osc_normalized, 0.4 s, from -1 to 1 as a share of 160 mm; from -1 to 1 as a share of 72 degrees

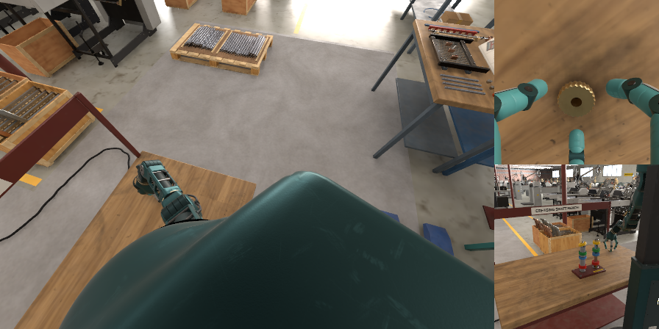R 591 -20 32, 0 0 -100, -71 -70 0, 71, tips 0 -44 153, 38 22 153, -38 22 153. Base. Camera 71 -51 852, 31 -38 -87, -78 -63 0

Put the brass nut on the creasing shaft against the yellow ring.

[-0.003, 0.000, -0.081, 0.000, 0.000, 0.000, 0.08, 0.000, -0.008, 0.003, 0.014, 0.009, 0.003, -0.015, 0.007, 0.000, 0.000, 0.000, 0.000]
